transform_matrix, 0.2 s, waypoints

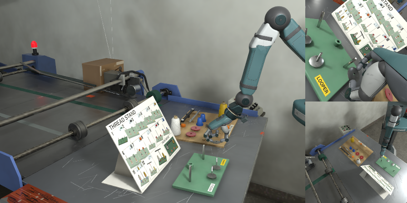R 489 -107 96, 0 0 -100, 96 -27 0, 18, tips 17 23 107, 17 69 108, 6 44 65. Base. Camera 1010 1162 757, -17 -93 -32, -98 18 -2
matrix: 0.269 0.963 -0.004 0.489 0.963 -0.269 -0.003 -0.107 -0.004 -0.003 -1.000 0.096; gripper: 0.018; thumb: 0.017 0.023 0.107; index: 0.017 0.069 0.108; middle: 0.006 0.044 0.065
base: 0.000 0.000 0.000

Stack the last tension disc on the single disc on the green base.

matrix: 0.082 0.997 0.001 0.520 0.997 -0.082 0.005 -0.023 0.005 0.001 -1.000 0.086; gripper: 0.014; thumb: 0.017 0.025 0.105; index: 0.017 0.065 0.106
base: -0.001 0.000 0.000
